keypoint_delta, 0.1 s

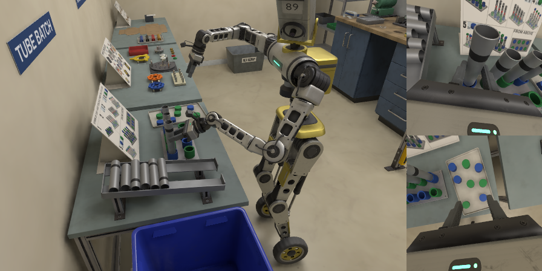R -103 598 1527, -41 91 -9, -20 0 98, 56. L -167 712 1065, -91 42 5, 6 0 100, 35. Base. Camera 1665, -2 55 83, 100 4 0

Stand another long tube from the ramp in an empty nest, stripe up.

R500500500 L500518499498501466502501535 B500500500
